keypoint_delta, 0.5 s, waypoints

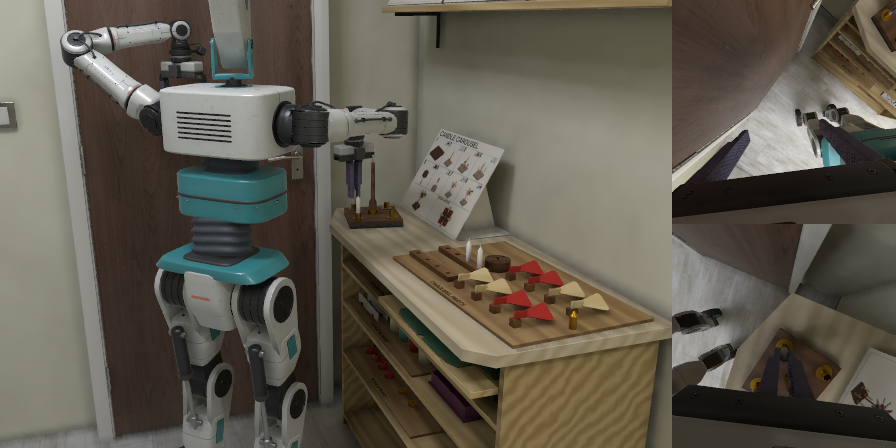R 54 563 2211, 0 100 1, 86 0 51, 14. L -472 294 2156, 0 100 0, 89 0 -46, 128. Base. Camera 1492, 0 29 96, 100 1 0

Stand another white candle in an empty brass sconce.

R500489500487499492513499508 B500500500
